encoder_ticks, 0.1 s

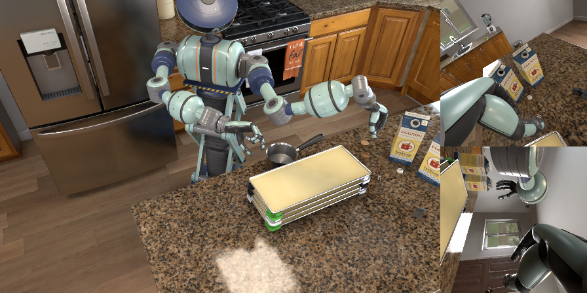R joints 92 -16 -85 53 -46 13 80, 581 385 311, 63 66 -41, -50 75 42, 15, tips 15 26 124, 15 68 125, 6 44 74, -10 40 66. L joints 89 27 56 73 -95 -94 38, 314 762 296, 10 3 -99, 73 -68 6, 30, tips 53 -19 120, 21 -63 125, 4 -64 126, -13 -64 122. Torso joints 447. Camera 1495 622 1168, -69 -28 -67, -36 93 -2
3098,1866,1084,2652,1527,2196,2961,15,15,26,124,15,68,125,6,44,74,-10,40,66,3056,2351,2680,2878,967,979,2482,30,53,-19,120,21,-63,125,4,-64,126,-13,-64,122,447

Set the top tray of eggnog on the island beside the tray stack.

3102,1866,1084,2650,1530,2198,2961,15,15,26,124,15,68,125,6,44,74,-10,40,66,3061,2352,2676,2874,965,977,2481,30,53,-19,120,21,-64,126,4,-63,126,-13,-64,122,423
